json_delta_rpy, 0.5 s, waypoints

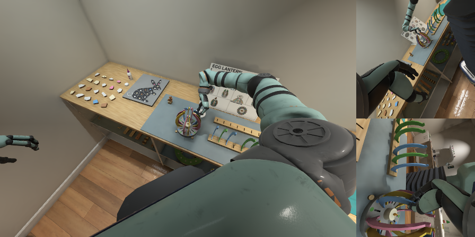R 395 -323 154, 0 45 -89, -99 11 6, 2, tips 12 30 105, 18 44 106, 3 45 105. L 383 366 334, 0 -2 -100, -34 94 -2, 46, tips 12 -10 104, 18 -69 106, 3 -69 106. Base. Head -25 55. Camera 58 -30 712, 52 -24 -82, -42 -91 0

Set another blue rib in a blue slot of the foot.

{"right": {"position": {"x": 0.2, "y": -0.8, "z": -3.2}, "grip": 0.12, "thumb": {"thumb_x": 0.1, "thumb_y": -4.1, "thumb_z": 0.2}, "index": {"index_x": 0.0, "index_y": 3.4, "index_z": 0.1}, "middle": {"middle_x": 0.0, "middle_y": 4.2, "middle_z": -0.2}}, "left": {"position": {"x": 0.2, "y": 0.1, "z": -0.1}, "thumb": {"thumb_x": 0.2, "thumb_y": 0.5, "thumb_z": 0.0}, "index": {"index_x": 0.0, "index_y": -0.2, "index_z": 0.0}, "middle": {"middle_x": 0.0, "middle_y": -0.1, "middle_z": 0.0}}}
